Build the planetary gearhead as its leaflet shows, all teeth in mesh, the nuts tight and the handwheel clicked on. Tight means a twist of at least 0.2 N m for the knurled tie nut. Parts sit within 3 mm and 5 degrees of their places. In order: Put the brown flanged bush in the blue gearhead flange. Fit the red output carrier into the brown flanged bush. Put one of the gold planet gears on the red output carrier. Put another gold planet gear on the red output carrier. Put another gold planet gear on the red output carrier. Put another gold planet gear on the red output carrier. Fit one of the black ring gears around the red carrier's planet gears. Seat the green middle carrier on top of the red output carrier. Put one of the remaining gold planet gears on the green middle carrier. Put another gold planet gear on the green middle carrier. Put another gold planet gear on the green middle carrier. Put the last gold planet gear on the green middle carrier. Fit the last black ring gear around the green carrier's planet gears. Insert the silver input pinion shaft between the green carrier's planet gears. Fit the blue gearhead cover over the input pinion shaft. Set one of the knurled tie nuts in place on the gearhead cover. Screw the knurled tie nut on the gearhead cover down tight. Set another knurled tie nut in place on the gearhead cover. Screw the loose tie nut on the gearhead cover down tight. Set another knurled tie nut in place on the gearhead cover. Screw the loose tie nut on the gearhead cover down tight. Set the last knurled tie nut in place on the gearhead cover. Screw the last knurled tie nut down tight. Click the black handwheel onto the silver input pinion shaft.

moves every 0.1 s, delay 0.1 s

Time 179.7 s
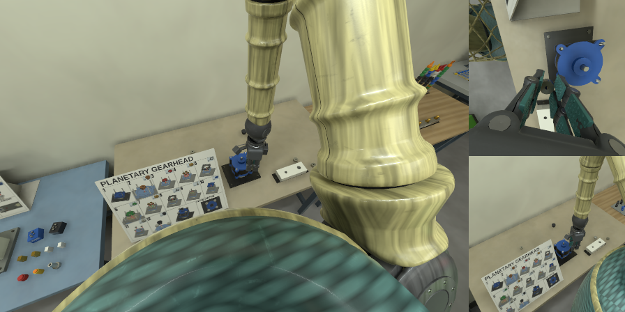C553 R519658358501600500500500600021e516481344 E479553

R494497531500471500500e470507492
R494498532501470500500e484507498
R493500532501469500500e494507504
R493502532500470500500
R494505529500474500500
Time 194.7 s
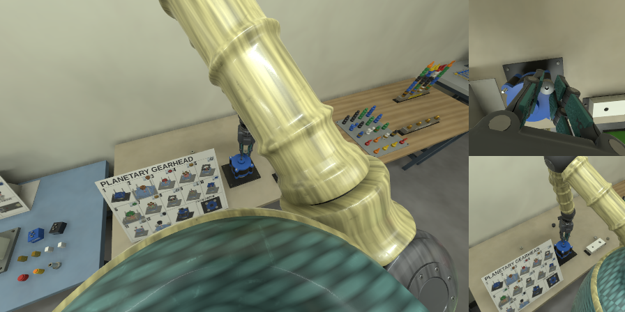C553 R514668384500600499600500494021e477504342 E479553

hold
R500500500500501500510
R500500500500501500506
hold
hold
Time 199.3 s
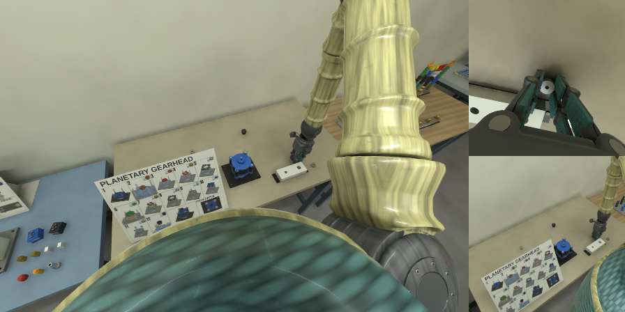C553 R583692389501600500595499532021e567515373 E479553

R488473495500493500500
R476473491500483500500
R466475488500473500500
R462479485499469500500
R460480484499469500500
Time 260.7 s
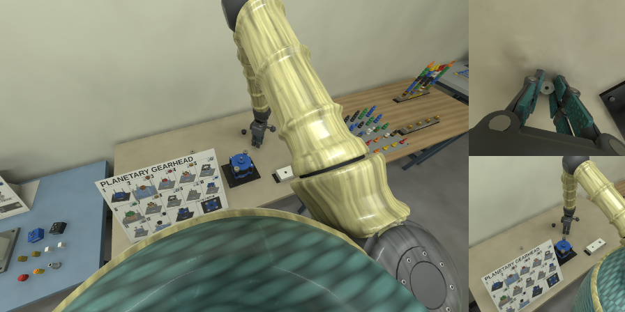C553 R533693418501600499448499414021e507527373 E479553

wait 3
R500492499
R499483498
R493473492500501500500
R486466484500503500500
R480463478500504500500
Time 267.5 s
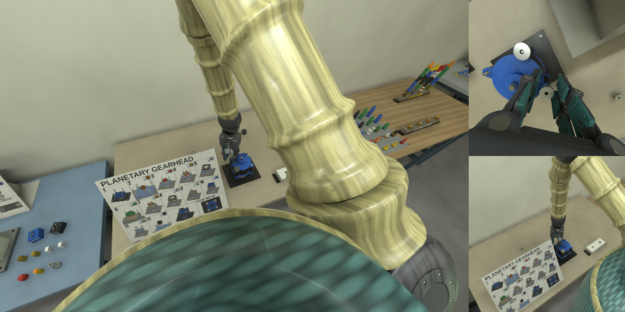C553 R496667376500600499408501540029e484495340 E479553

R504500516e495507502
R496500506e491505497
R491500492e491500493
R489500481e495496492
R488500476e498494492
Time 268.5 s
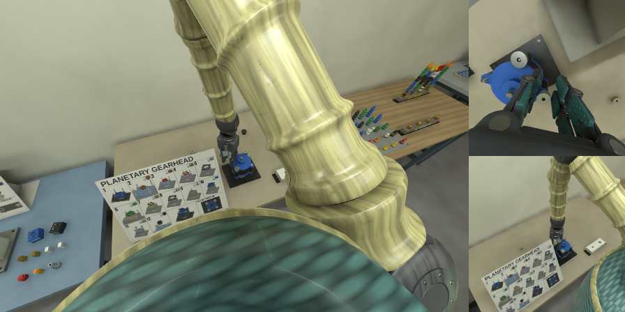C553 R494667372501600499408501540028e483495339 E479553

R513500524
R511500523
R504500515
R496500506
R491500492
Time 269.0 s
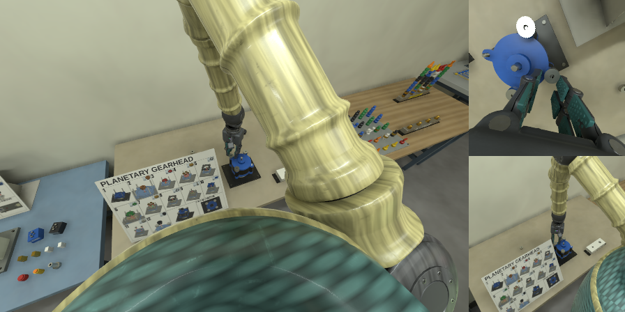C553 R498667382500600499409501540028e483498341 E479553

R489500481
R487499476
R489499477
R496500483
R504500494
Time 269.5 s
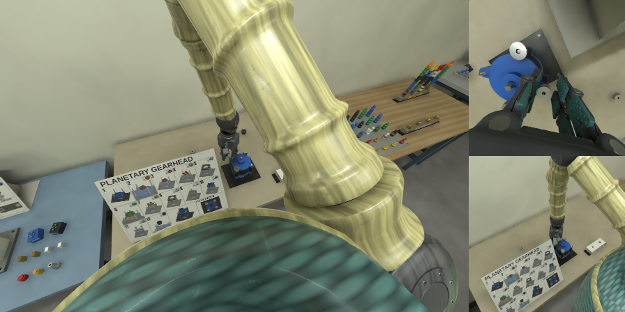C553 R493667374501600499409501540029e480496337 E479553

R510500507e512499509
R511500519e508503510
R513500524e502506507
R512500522e499507506
R504500515
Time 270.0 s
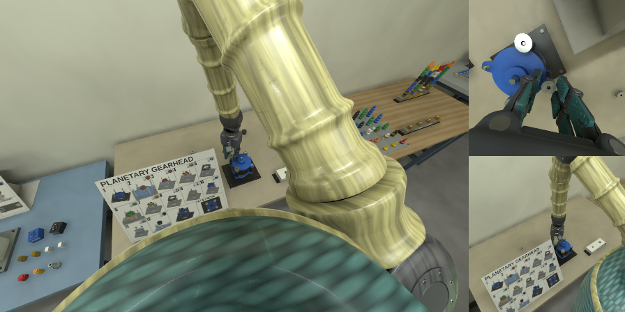C553 R497667379500600499408500540029e484496341 E479553

R497500506
R493500492
R493499481
R496499484
hold
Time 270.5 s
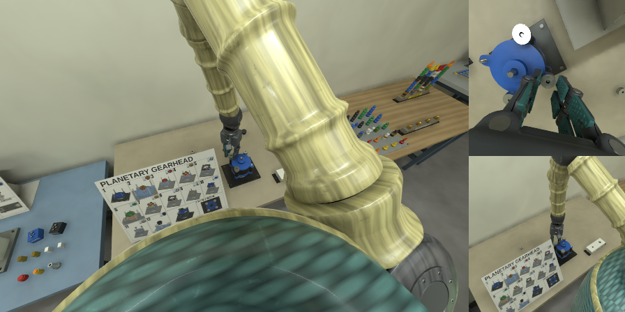C553 R496668379501600499408501540028e482497340 E479553

hold
hold
hold
hold
R493500490
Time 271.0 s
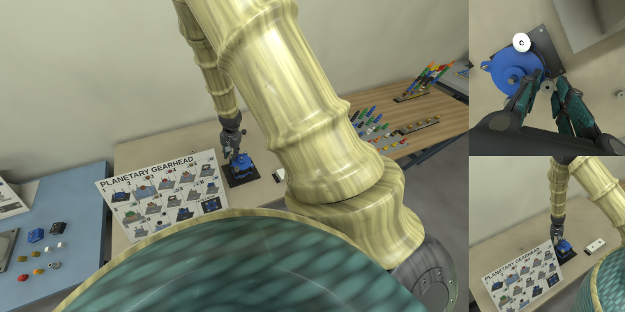C553 R496668377501600499409501540028e482496339 E479553

R487500482
R494499485
R503499494
R509500507
R512500519
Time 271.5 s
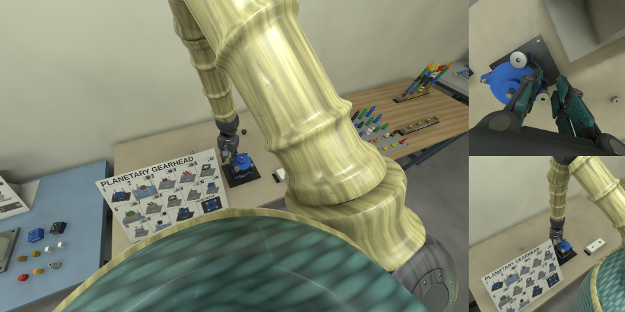C553 R494667372501600499408501540028e482495338 E479553

R513500524
R511500523
R504500515e498505503
R496500507e496503499
R491500493e493499494
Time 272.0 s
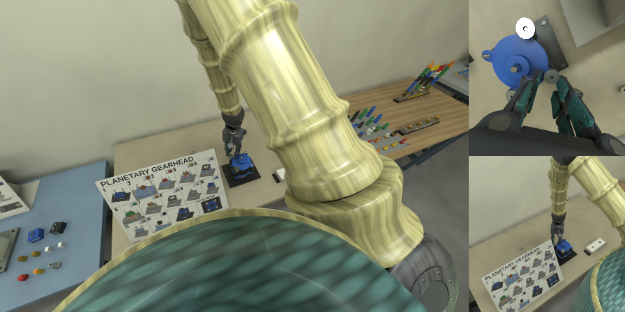C553 R498668382500600499408501540028e483498341 E479553

R488500481e495496492
R487500476e498493492
R489500477e500493494
R496500483e505494499
R503500494e510496504
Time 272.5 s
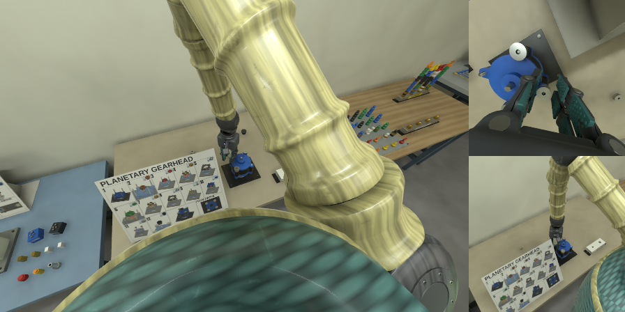C553 R493668374501600499408501540028e481496338 E479553

R509500508e509500507
R511499519e504504507
R512500523e501506507
R511500523e500507507
R504500515e495506502
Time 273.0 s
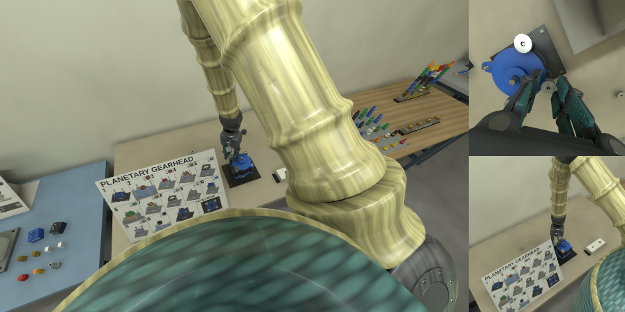C553 R497668378500600499408501540029e484496341 E479553

R496500506e491504497
R490500492e492500493
R488499481e496495492
R487499476e499493492
R489499477e501493494
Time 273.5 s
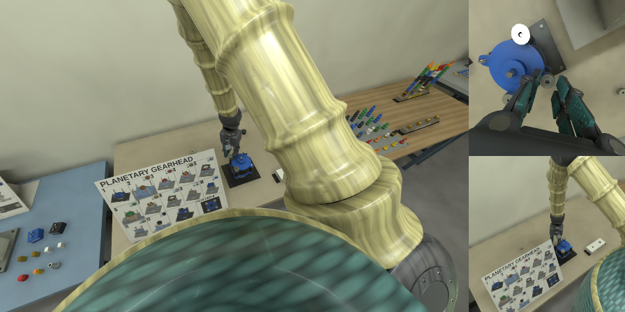C553 R496668379501600499408501540029e481497339 E479553

R495500483500501501500e506494499
R503500494
R508500508
R507500518
R504500515
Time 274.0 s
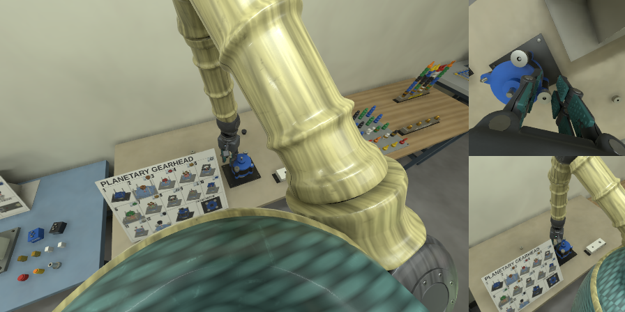C553 R495668374500600500409500541028e483495339 E479553

hold
hold
R500500499500500500472
hold
R500500500
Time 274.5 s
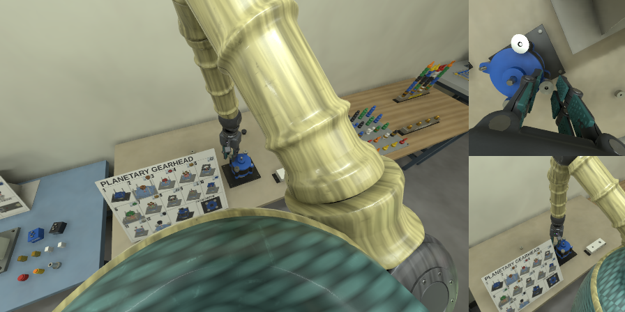C553 R496668377500600499409501541027e482497340 E479553

hold
R500500500500503500500
R500500500500519500500
R499500500500536500500e485505492
R499500500500544499500e491503495
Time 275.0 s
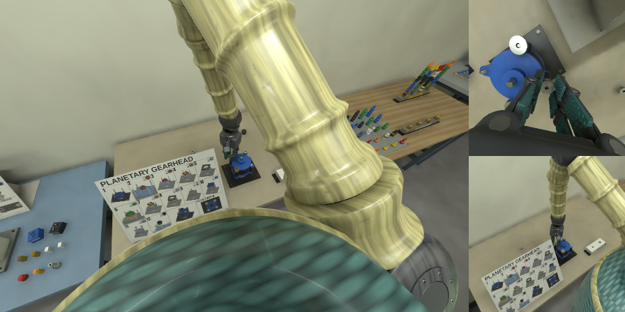C553 R496668377500600499414501551021e480497338 E479553

R499500500500545499500e499500499
R500500500500547500500e500500500
R500500500500547500500e498500499
R499500500500546500500e497501498
R499500500500532500500
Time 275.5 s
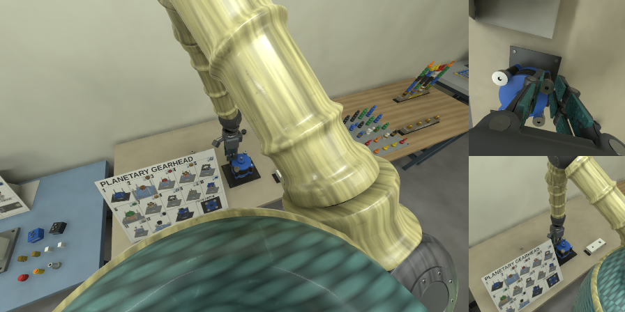C553 R496668377500600499480501598021e478498338 E479553

R500500500500514500500e498501499
hold
hold
R500500500500479500510
R499500500500458500505e525491514
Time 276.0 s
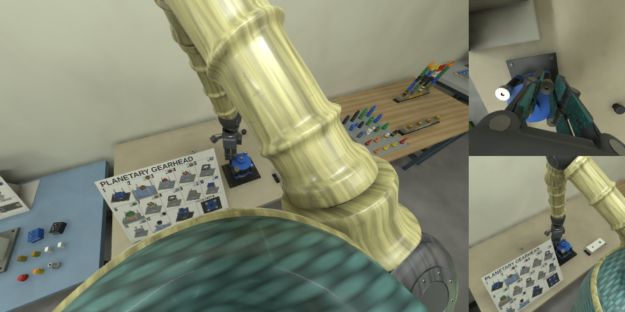C553 R496668377500600499509501600021e477498337 E479553

R499499500500450501500
R501499500500450501500
R501500499500451500500e525495513
R499500499500451500500
R499499500500451500500
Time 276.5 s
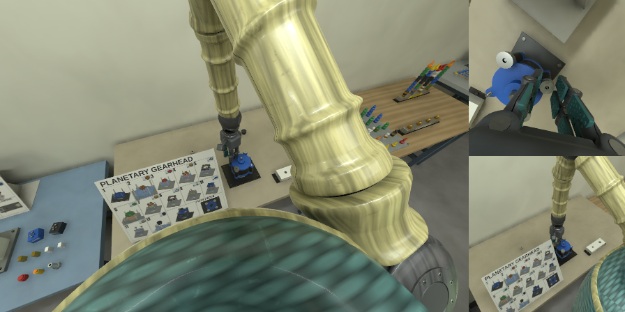C553 R496668377500600499429501571026e491494344 E479553

R500499500500451500500
R501500500500453501500
R500500500500458501473e510499505
R500500500500492500500
R500500499500531499500
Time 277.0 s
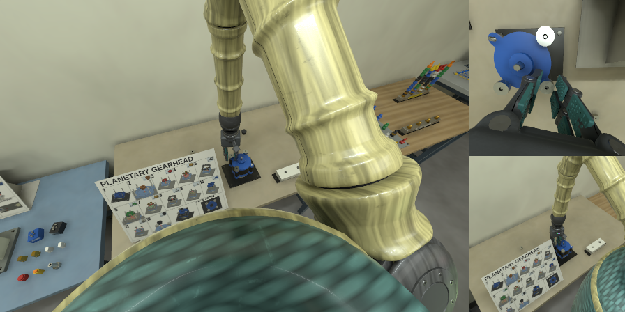C553 R495668377500600499401500488026e499493348 E479553

R500500500500551499500
R500500500500491500500e504499502
hold
R500500500
hold
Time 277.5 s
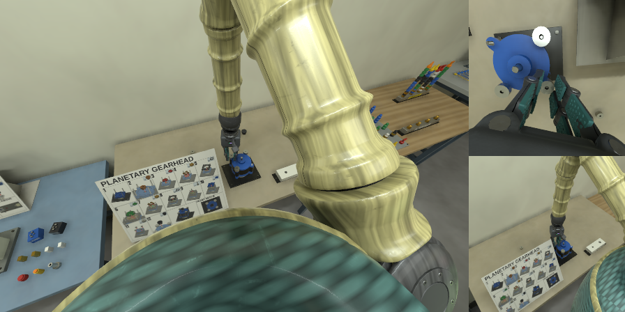C553 R496668377500600499400500501021e497494347 E479553

hold
R500500499500513500500e489501495
R500500499500526500500
R499500499500531499500
R499500500500529499500e487503493
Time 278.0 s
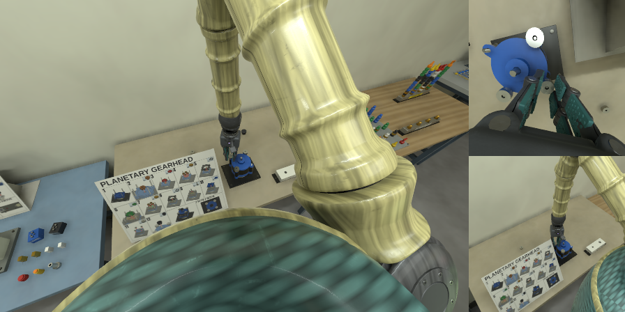C553 R495668377500600499402500519021e493494346 E479553

R499500500500521500500
R500500500500514500500
R500500500500506500500
hold
hold
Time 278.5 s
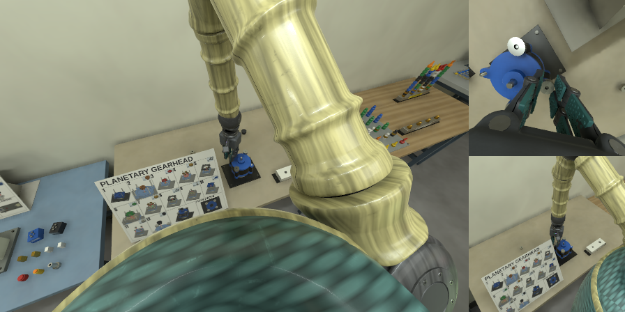C553 R496668377500600499413501549022e490495343 E479553

R499500500500501500510
R499500500500501500505
hold
hold
hold
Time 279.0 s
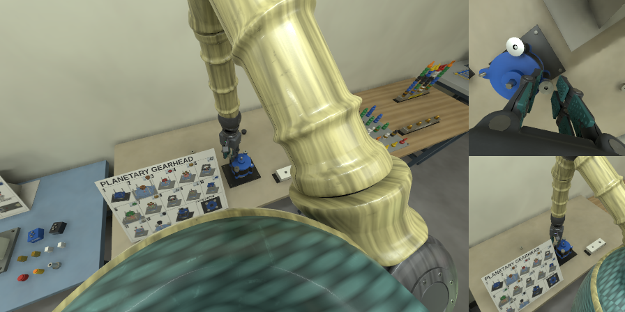C553 R496668377500600499413501550027e489495343 E479553

hold
R500496499
R500489499
R500478499
R500467500
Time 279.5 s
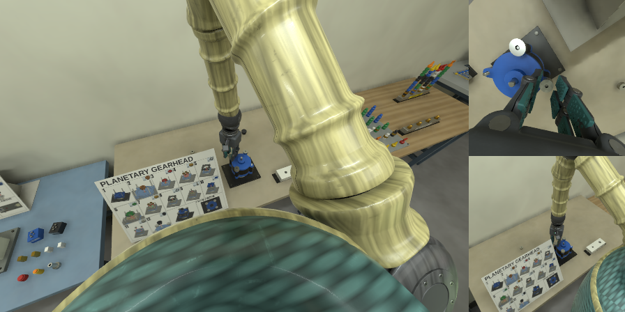C553 R496665377500600499413501550027e489493341 E479553

R500462500
R500466499e497478472
R500473500e504481481
R500482500e506487488
R500490500e504493494
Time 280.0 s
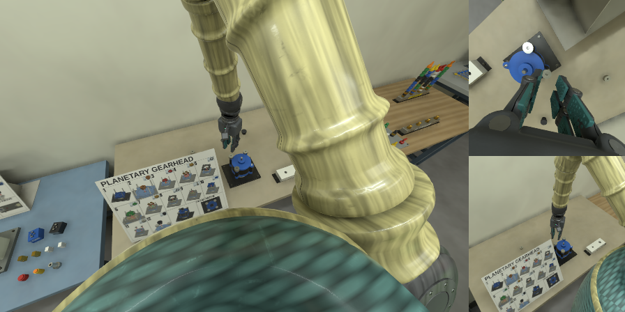C553 R496648377500600500414500550027e487482327 E479553

hold
hold
hold
hold
hold
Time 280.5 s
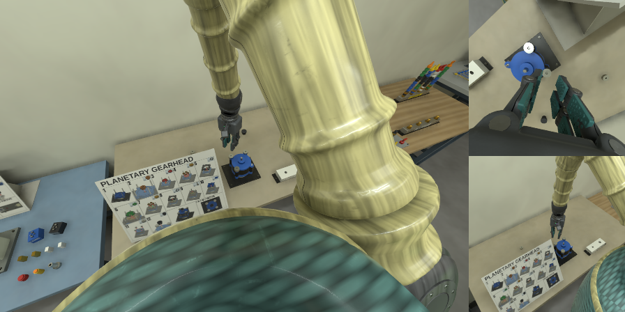C553 R496646377500600499414501550027e488480326 E479553

R494504503500499500500
R485510506500498500513e496509508
R474518511500496500500e490517512
R466523516500494500500e485523515
R463526517500493500500e482527515
